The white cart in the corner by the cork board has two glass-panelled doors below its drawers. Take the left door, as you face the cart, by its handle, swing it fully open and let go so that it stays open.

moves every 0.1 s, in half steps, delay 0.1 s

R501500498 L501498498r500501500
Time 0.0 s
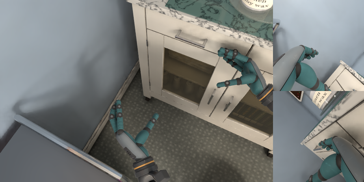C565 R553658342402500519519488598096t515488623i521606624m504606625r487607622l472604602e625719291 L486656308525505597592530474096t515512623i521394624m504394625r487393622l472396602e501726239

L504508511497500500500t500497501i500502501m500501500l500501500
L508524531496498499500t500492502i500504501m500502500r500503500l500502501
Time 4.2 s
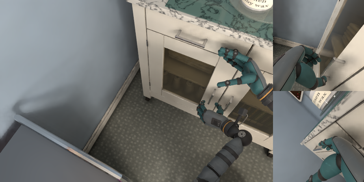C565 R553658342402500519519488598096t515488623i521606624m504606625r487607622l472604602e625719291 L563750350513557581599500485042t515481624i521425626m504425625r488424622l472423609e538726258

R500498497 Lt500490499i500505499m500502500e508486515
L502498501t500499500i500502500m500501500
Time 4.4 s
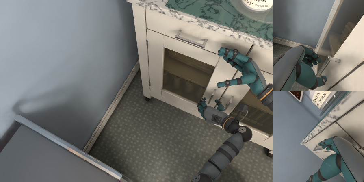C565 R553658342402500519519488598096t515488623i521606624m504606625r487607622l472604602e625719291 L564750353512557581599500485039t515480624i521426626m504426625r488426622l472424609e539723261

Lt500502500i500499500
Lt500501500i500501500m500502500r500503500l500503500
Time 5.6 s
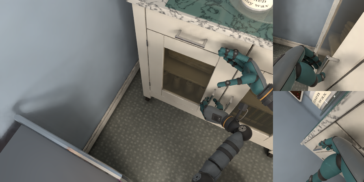C565 R553658342402500519519488598096t515488623i521606624m504606625r487607622l472604602e625719291 L564750354513557581599500484015t516470624i521441625m504440625r488440622l473439609e539723262

Lt499496500m500505500r500505500l500506500
Lt499496501i500500499m500501500r500505500l500505500
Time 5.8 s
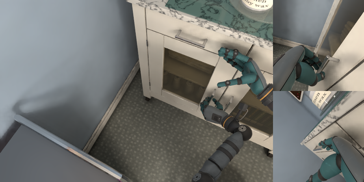C565 R553658342402500519519488598096t515488623i521606624m504606625r487607622l472604602e625719291 L564750354513557581599500484011t516468624i521442626m504443625r488443622l472442609e539723262

Lt500496500i500499499r500505500
Lt500495500m500499500
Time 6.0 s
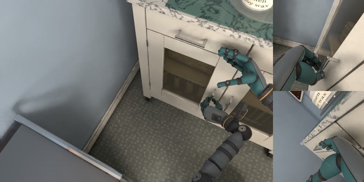C565 R553658342402500519519488598096t515488623i521606624m504606625r487607622l472604602e625719291 L564750354513557581599500485008t515466624i521443626m504444626r488446622l472446609e539723262

Lt500494499
Lt500496499i500502500m500503499r500499500l500499500
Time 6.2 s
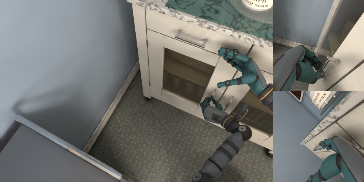C565 R553658342402500519519488598096t515488623i521606624m504606625r487607622l472604602e625719291 L564750354513557581599500484007t515464625i521442625m504443626r488449622l472447609e539723262

Lt501490496i500506498m500505498r500499500
Lt502484494i500510497m500507497
Lt502483493i499510496
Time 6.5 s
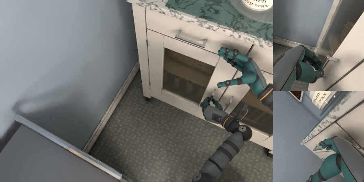C565 R553658342402500519519488598096t515488623i521606624m504606625r487607622l472604602e625719291 L565750354513557581599500484004t515462624i521443625m504443626r488448622l472446609e539723262

Lt502483494m501507497l500501500
Lr500501500
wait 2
L492498491
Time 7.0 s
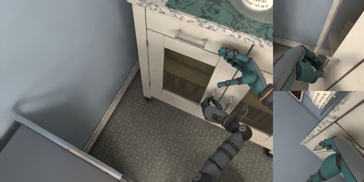C565 R553658342402500519519488598096t515488623i521606624m504606625r487607622l472604602e625719291 L565750354513557581599500484004t515462624i520443625m504443626r488449622l472447609e539723262

L484498479e473508495
L474498465500502500500e454510490
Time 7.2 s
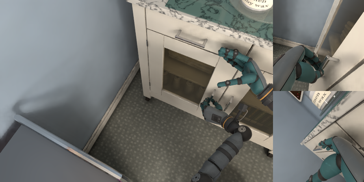C565 R553658342402500519519488598096t515488623i521606624m504606625r487607622l472604602e625719291 L564750352513557581599500484004t515462624i520443625m504443626r488449622l472447609e539723261

L466498456e448518475
L454498448500504500500
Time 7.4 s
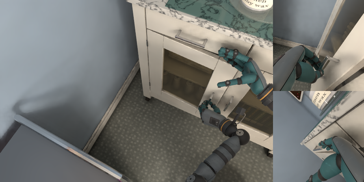C565 R553658342402500519519488598096t515488623i521606624m504606625r487607622l472604602e625719291 L561750348514558581599500483004t514462624i520443625m504443626r488449622l472447609e533724260

L444498442500504500500
L431498436500504500500
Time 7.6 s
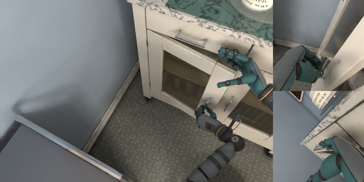C565 R553658342402500519519488598096t515488623i521606624m504606625r487607622l472604602e625719291 L555750342515558580598500481004t514462624i520443625m504443626r488449622l472447609e527727256

L421498436501504498500
L413498439503506500500e407494437
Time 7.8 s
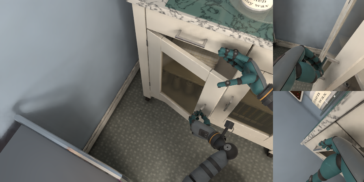C565 R553658342402500519519488598096t515488623i521606624m504606625r487607622l472604602e625719291 L548750335516558580598500480004t514462624i520443625m504443626r488449622l472447609e518729250

L410498445502506501500e407480437
L405498451500504500500t504484494m500509496e414472435
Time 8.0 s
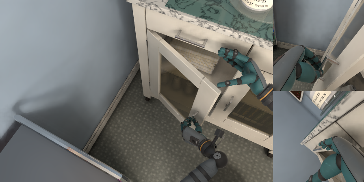C565 R553658342402500519519488598096t515488623i521606624m504606625r487607622l472604602e625719291 L538750329518557580597500477004t514461624i520443625m504443626r488449622l472447609e508729242

L403500457500504500500e419462432
L402500464500504500500e423454433
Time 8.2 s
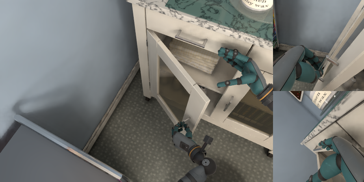C565 R553658342402500519519488598096t515488623i521606624m504606625r487607622l472604602e625719291 L528750323520558579597500476003t513461624i520443625m504442626r488449622l472447609e498726235

L400500470500506500500e432446438
L396500478500506500500e440440444
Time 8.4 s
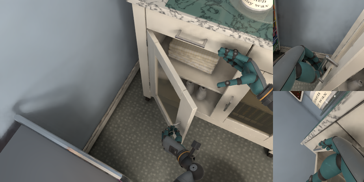C565 R553658342402500519519488598096t515488623i521606624m504606625r487607622l472604602e625719291 L517750320522558579596500473003t513461623i520443625m504442626r488449622l472447609e490721227

L396500483500504500500t506485494i500510496m501510495e450440450
L403498491500502500500e464446462
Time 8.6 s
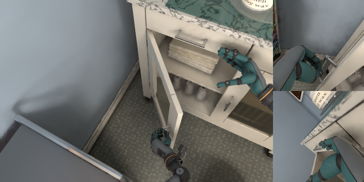C565 R553658342402500519519488598096t515488623i521606624m504606625r487607622l472604602e625719291 L505750318524558578596500471003t512460623i521443625m504442626r488449622l472447609e482714221

L414498496500504500500e475456474
L428498499e483466480
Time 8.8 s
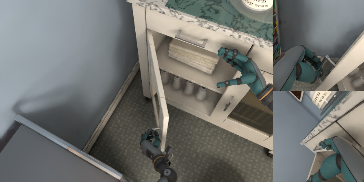C565 R553658342402500519519488598096t515488623i521606624m504606625r487607622l472604602e625719291 L495750317525558578595500470003t514461623i521444625m504442626r488449622l472447609e478708216

L442498501500502500500e489476488
L457498501e494486495
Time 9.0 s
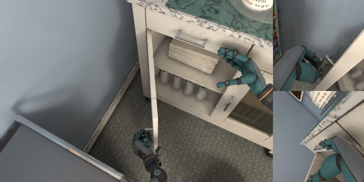C565 R553658342402500519519488598096t515488623i521606624m504606625r487607622l472604602e625719291 L488750317526558577595500468003t514461623i521444625m504441626r488449622l472447609e476704214

L470498501502500501500t505486495i499509497m500511495e497494497
hold
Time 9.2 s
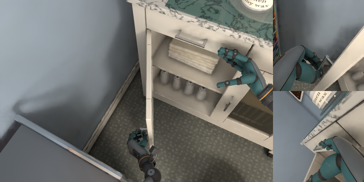C565 R553658342402500519519488598096t515488623i521606624m504606625r487607622l472604602e625719291 L484750318527558577594500467003t514461623i521444625m504441626r488449622l472447609e475702213

L497498497
hold
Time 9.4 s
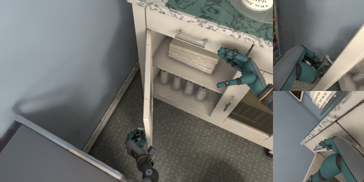C565 R553658342402500519519488598096t515488623i521606624m504606625r487607622l472604602e625719291 L482750318527557577594500467003t514461624i521443625m503442626r488449622l472447609e475701213

hold
L498498499t504489496i499507497m501508496
L495498496500498500500t501496499i500502499m500502499
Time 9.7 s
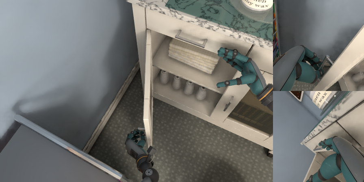C565 R553658342402500519519488598096t515488623i521606624m504606625r487607622l472604602e625719291 L482750318527557577594500467003t515461624i521443625m503443626r488449622l472447609e475701213

L493496484500494500500t499500500i500499500m500499500r500499500l500499500
L493496468500486500500t500501500i500499500m500498500r500498500l500498500
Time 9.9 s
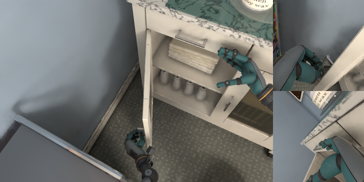C565 R553658342402500519519488598096t515488623i521606624m504606625r487607622l472604602e625719291 L481750317526557578595500468005t515462624i521442626m503443626r488449622l472447609e475701212

L496496455500480500500t500502500i500499500m500496501r500497500l500497500
L501494449500476500500t500506500i500495500m500494500r500491500l499492500
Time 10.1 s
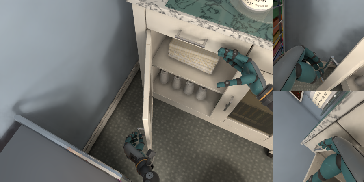C565 R552658342402500519519488598096t515488623i521606624m504606625r487607622l472604602e625719291 L480750313521557579597500474005t514462624i521442625m503442626r488448622l472446609e475700210

L509492450503470500500t500509501i500493500m500493500r500490500l500487500
L519490453507466501500r500491500
